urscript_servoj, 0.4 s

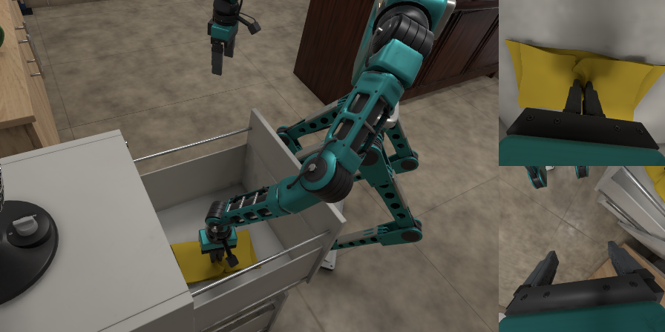R joints 92 0 -101 71 -84 81 -109, 469 62 750, 0 0 -100, 0 100 0, 94. L joints 17 52 -56 56 71 -44 -59, 323 480 390, 1 0 -100, 85 53 1, 10. Torso joints 30. Camera 195 942 1326, 11 -66 -74, -95 -28 11
servoj([1.6064, -0.0039, -1.7587, 1.2401, -1.4742, 1.4050, -1.9088]) # right
rq_move(0) # right
servoj([0.2977, 0.9138, -0.9781, 0.9840, 1.2389, -0.7734, -1.0338]) # left
rq_move(228) # left
set_torso([0.030])

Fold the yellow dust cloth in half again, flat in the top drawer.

servoj([1.6061, -0.0051, -1.7588, 1.2381, -1.4739, 1.4056, -1.9095]) # right
servoj([0.3032, 0.8967, -0.9748, 0.9488, 1.2540, -0.7747, -1.0658]) # left
rq_move(191) # left
